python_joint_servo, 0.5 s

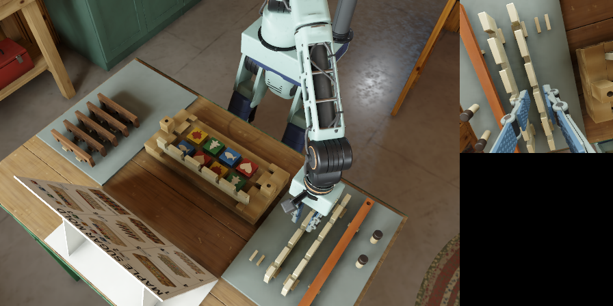R joints -31 46 13 81 -12 55 48, 478 369 91, 0 -1 -100, 0 -100 1, 28. Torso joints 405. Base. Camera 935 483 999, -46 -34 -82, -61 79 1
arm.servo_j([-0.542, 0.801, 0.235, 1.413, -0.215, 0.961, 0.837])
arm.gripper.move(0.028)
torso.move(0.405)
base.move(0.000, 0.000, 0.000)

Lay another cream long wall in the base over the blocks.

arm.servo_j([-0.537, 0.809, 0.239, 1.412, -0.212, 0.950, 0.828])
